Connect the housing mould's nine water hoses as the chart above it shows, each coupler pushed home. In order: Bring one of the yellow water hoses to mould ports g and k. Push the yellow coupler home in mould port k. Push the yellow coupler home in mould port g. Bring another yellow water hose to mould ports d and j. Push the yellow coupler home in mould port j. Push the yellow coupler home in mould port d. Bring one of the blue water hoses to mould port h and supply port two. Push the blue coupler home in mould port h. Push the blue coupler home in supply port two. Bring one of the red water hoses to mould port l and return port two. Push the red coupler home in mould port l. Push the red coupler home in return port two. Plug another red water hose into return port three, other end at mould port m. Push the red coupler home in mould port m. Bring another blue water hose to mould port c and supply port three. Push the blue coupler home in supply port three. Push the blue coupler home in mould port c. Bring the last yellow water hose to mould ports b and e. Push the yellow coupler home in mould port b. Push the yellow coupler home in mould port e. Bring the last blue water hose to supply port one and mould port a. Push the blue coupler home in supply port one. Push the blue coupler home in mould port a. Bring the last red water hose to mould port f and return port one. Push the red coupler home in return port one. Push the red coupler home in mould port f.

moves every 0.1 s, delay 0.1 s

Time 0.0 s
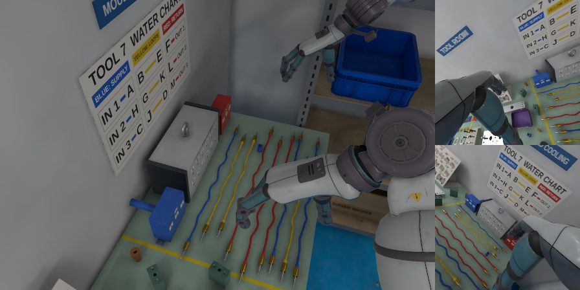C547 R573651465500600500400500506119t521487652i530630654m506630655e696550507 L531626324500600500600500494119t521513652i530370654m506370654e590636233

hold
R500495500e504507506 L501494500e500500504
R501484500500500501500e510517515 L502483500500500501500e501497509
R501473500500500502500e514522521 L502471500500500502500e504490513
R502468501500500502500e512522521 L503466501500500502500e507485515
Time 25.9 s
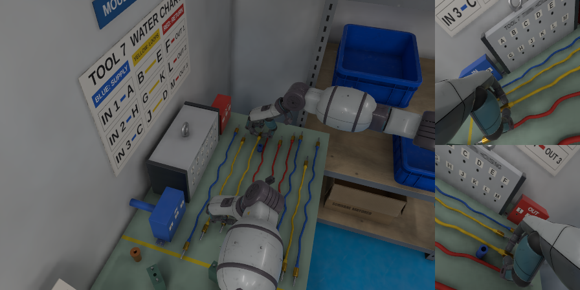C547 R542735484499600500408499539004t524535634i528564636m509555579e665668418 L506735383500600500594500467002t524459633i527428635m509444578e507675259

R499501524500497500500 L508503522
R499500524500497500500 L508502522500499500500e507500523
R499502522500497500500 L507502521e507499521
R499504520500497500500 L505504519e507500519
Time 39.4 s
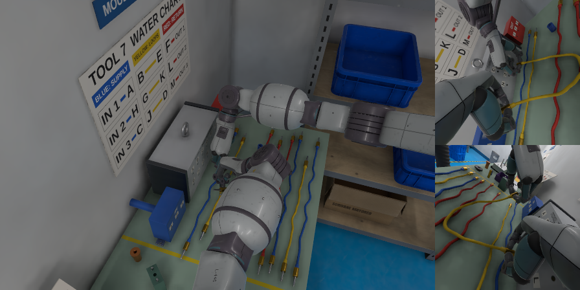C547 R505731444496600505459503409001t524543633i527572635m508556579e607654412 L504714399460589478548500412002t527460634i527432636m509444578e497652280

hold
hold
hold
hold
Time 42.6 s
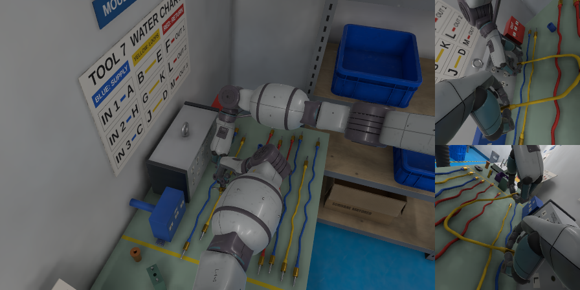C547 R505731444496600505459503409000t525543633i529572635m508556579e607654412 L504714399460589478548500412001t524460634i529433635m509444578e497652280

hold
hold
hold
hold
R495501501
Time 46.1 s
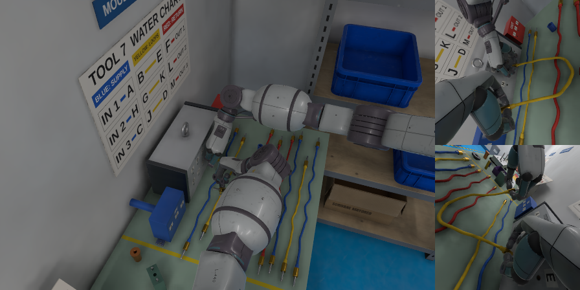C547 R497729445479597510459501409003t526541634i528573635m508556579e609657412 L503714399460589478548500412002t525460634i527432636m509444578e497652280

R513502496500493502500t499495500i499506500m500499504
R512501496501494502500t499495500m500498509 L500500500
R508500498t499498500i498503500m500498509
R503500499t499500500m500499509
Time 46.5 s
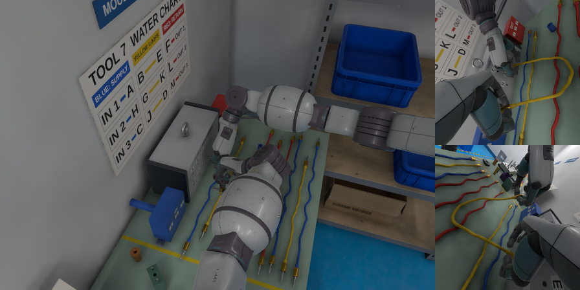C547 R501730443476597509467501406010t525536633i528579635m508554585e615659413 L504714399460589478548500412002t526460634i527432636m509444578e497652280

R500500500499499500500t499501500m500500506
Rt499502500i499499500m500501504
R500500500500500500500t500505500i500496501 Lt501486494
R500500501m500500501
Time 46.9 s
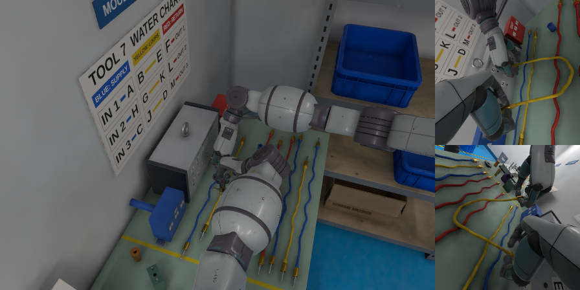C547 R502730443475597508468500405008t524538633i526579635m508554592e615659413 L504714399460589478548500412002t526460634i527432636m509444578e497652280

Rt500504500i501495500
Ri501494500
Rt500502500
Rt500503500i500495500
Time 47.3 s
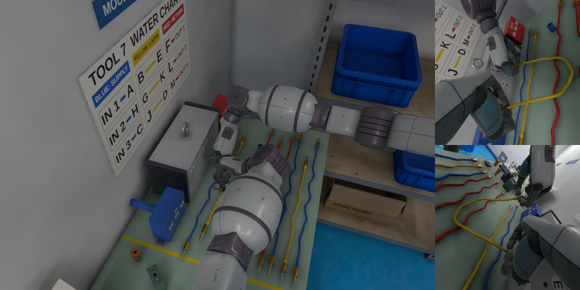C547 R502730443475597509468500405001t524542633i527572636m508554593e615659413 L504714399460589478548500412002t526460634i527432636m509444578e497652280

Rt500504500i501495500 Lt500487495i504516489
Rt500499500i500499500
R499500500t500502498i500497498m500500499
R498500500t501508496i501492495m500500496
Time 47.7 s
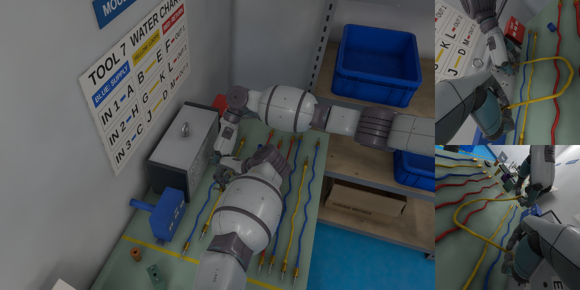C547 R502730443475597509468500405000t524543634i527569636m508554593e615659413 L504714399460589478548500412002t525460634i527432636m509444578e497652280

R495499501t501511495i502489494
R491498502i502490495m500500496
R488498504m500500496
R486499504m500500496
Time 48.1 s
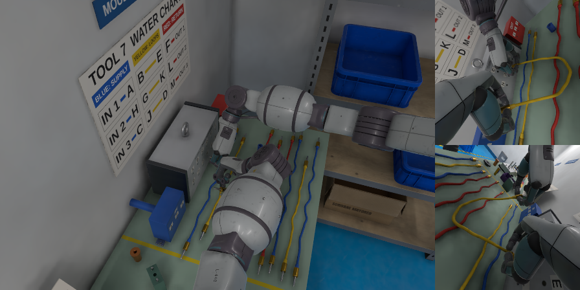C547 R500729444476597509468500405000t525544633i527568636m509554588e613659413 L504714399460589478548500412002t525460634i527432636m509444578e497652280

R486500505m500500496
R484499506
R483499506m500500496
R485499505
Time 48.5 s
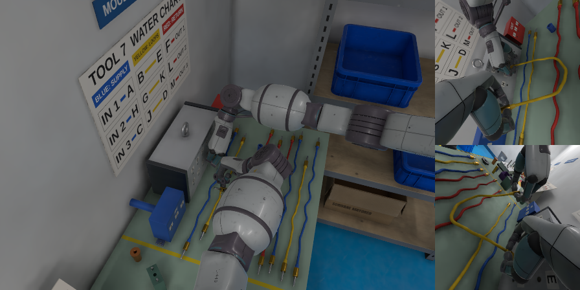C547 R497730445476597508468500405000t526544633i528569636m509554584e607656411 L504714399460589478548500412002t525460634i527432636m509444578e497652280

R487499504m500500496
hold
Rm500501498
hold
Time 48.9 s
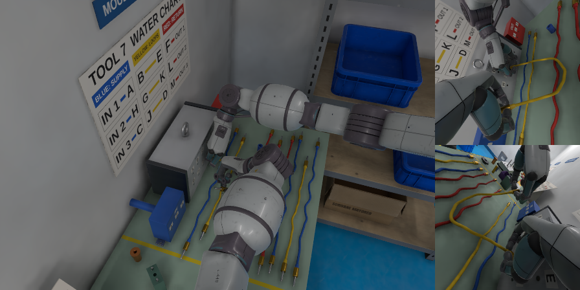C547 R496730445476597508468500405000t527544633i528569635m509555579e605655411 L504713399460589479548501412002t525460634i527432636m509444578e497652280

hold
hold
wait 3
Lt499487495i504517488
hold
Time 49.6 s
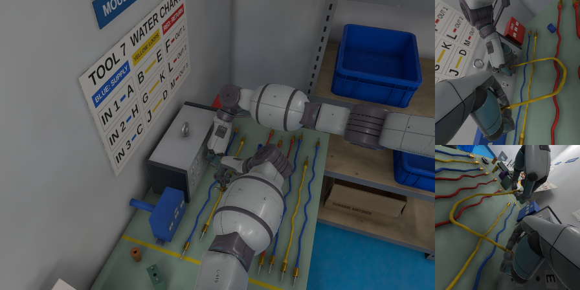C547 R496730445476597509468500405000t527544633i528569635m509555579e605655411 L504713399460589479548500412002t525460634i527432636m509444578e497652280

hold
hold
hold
hold
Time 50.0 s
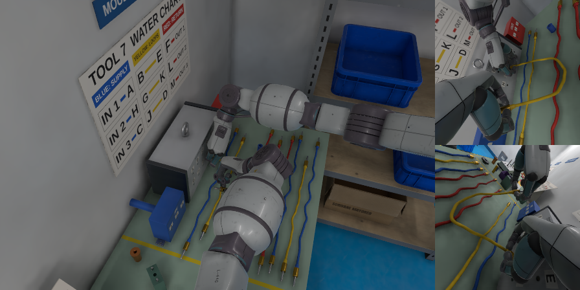C547 R496730445476597509468500405000t527544632i528569635m509555579e605655411 L504714399460589479548500412002t524460634i527432636m509444578e497652280

hold
hold
hold
hold
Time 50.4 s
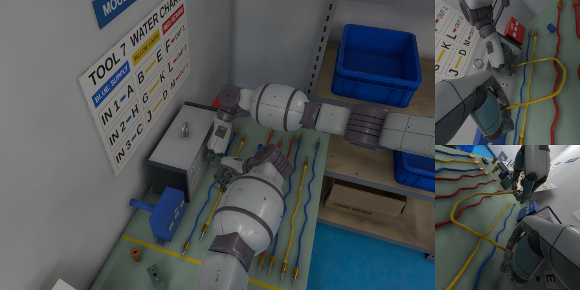C547 R496730445476597509468500405000t527544632i528569635m509555579e605655411 L504714399460589479548500412002t524460634i527432636m509444578e497652280

hold
hold
hold
R491499503
R496499502
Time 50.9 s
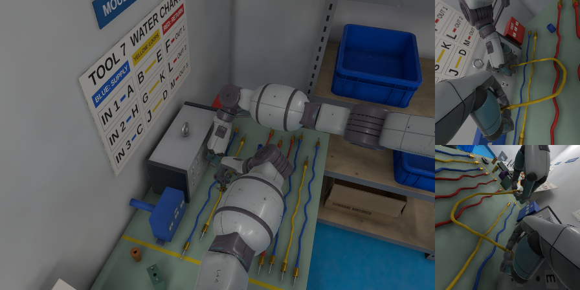C547 R496730445476597509468500405000t527544632i528569635m509555579e605655411 L504714399460589479548500412002t523460634i527432636m509444578e497652280

R500500501e507500505
R503500499
R503500499t499505498i501495497m500500503
Rt498497500i499505499m500498508
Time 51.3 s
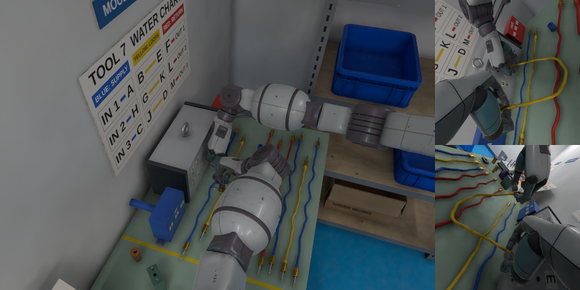C547 R497730445475596509468501405000t526544633i528569636m509555579e608656412 L503714399460589478548500412002t523460634i527432636m509444578e497652280

Rt499491502i498512500m500499509
Rt499490502i498513500m500500508
Rt500493500m500501507
Rt500498499i500503500
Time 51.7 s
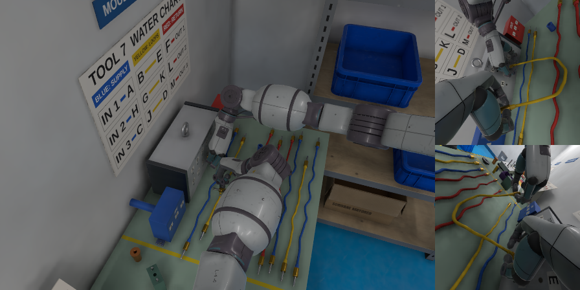C547 R498730445476597509468500405009t524537634i526579635m509554588e609656412 L504715399460589478548500412002t523460634i527432636m509444578e497652280

hold
R500499500i500499500
hold
R501497500
R504489499500502501500
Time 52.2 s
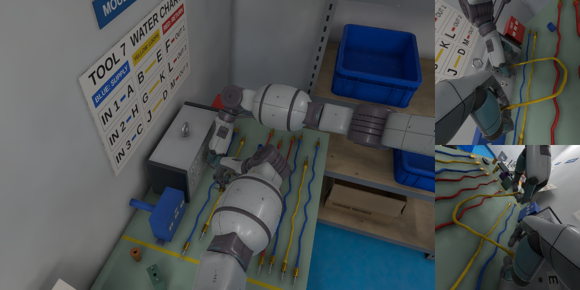C547 R498730445476597509468500405012t524535633i526581635m509555593e609656412 L504715399460589478548500412002t523460634i527432636m509444578e497652280

R509479498501504502500
R515468498502507503500 L500499501500502500500
R519463497502510504500 L500499502500504499500
R518469498501513505500 L498501504500508497500
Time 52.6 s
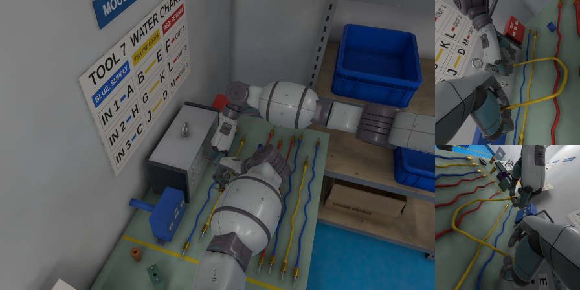C547 R501723444474596512463501407012t524535633i526581635m509555593e619658416 L503715399460589479547500412002t523460634i527432636m509444578e497652280

R515480499501515504500 L496503506500511495500t500487496i504517487
R512490500502516503500 L494505507501514493500
R511493501502516503500 L493505508501516493500
R512495501502516504500e534504503 L493504508501517492500
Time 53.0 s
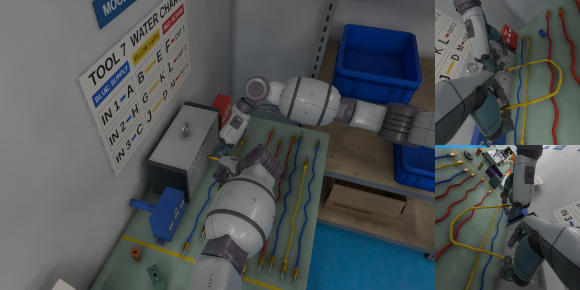C547 R507713444473594520445502417012t524535633i526581635m509555593e637662420 L503716402463591484534497406002t523461634i527432636m509444578e495651277

R513495501502516504500 L494503509501516492500
R512495501503516503500 L494503509501516492500
R511496501503516503500 L495505508501516493500e492489496
R511497501503516503500 L494506507501516493500e492488498
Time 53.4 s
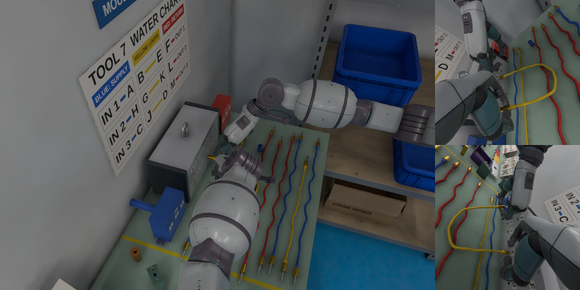C547 R512711445475592529427502432012t524535633i526581635m509555593e650663421 L501718406469595492511495401002t523461634i527432636m509444578e492647274

R511496501502516503500 L492505508501516492500e494489500
R510497501502515503500 L491507509500515491500
R510500500502513503500 L490511508500514490500
R507505500502509502500 L488518508499510489500
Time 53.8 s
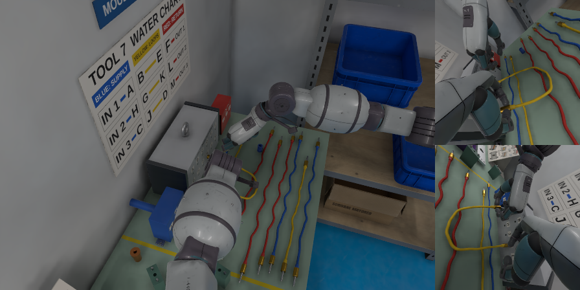C547 R517710446479590537413501450012t524535633i526581635m509555593e659665420 L498721409478597498489496401002t523461634i527432636m509444578e490643274

R505508500502506501500 L486521508499506490500
R501508501 L488520507499503491500
R500508500 L491517505499501494500
R500504501 L494509502499500497500
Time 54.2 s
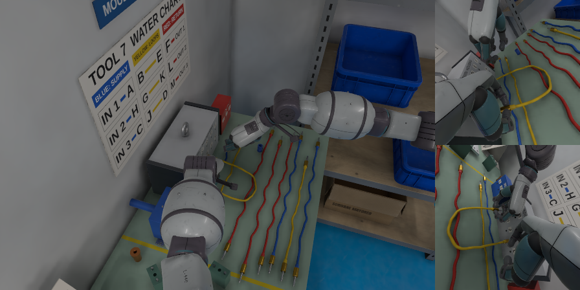C547 R519713446481589541409500459012t524535633i526581635m509555593e662668418 L494730412492600498478497403002t523461634i527432636m509444578e493646279

R500502500500501500500
hold
R500500499500500500500
L500501500
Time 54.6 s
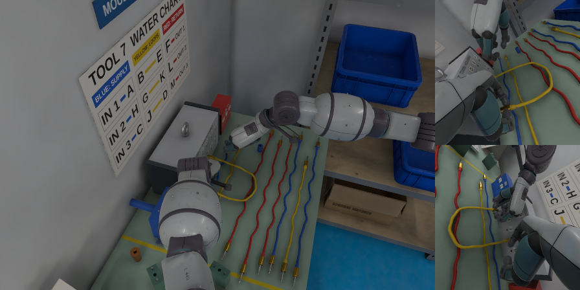C547 R519713446481589541409500459012t524535633i526581635m509555593e662668418 L493731413494600498478496403002t523461634i527432636m509444578e494646280

hold
hold
L500499500
R500498501 L499499500
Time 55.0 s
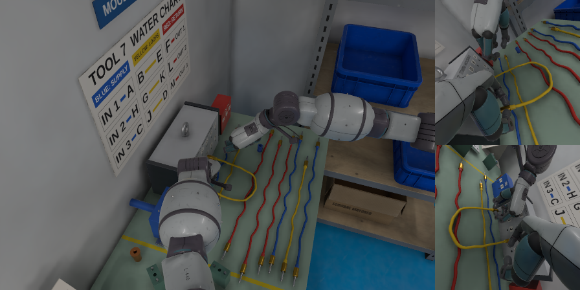C547 R519714446481589541409500459012t524535633i526581635m509555593e662668418 L493731413494600498478496403002t523461634i527432636m509444578e494646280

L499499501
L500499501
hold
hold
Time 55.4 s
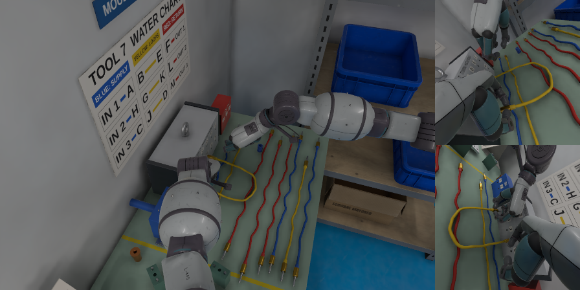C547 R519713446481589541409500459012t524535633i526581635m509555593e662668418 L493731413494600498478496403002t523461634i527432636m509444578e494646280

hold
L496502498
L494505497
L495504497
L498502499
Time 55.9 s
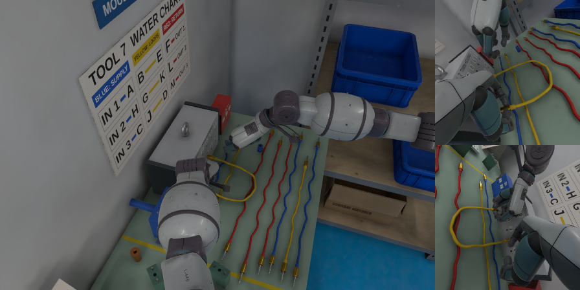C547 R519713446481589541409500459012t524535633i526581635m509555593e662668418 L492732412494600498478496403002t523461634i527432636m509444578e494647280

hold
L500500500
hold
L499499501
L498500502
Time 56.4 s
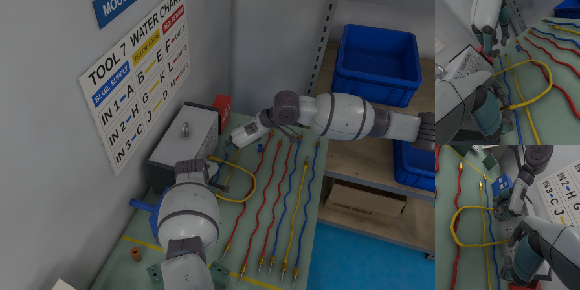C547 R519713446481589541409500459012t524535633i526581635m509555593e662668418 L491732412494600498478496403002t523461634i527432636m509444578e494647280

L497500502
L497500501
L497499501
L496499501
